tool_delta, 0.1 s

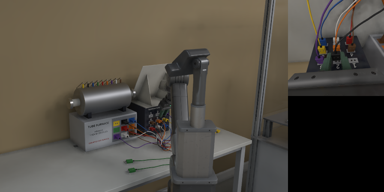R 128 635 1943, -29 87 41, -81 1 -59, 24. Base. Camera 781, 0 25 97, 100 -1 0

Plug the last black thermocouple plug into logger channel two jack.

R500501502500500500476 B500500500
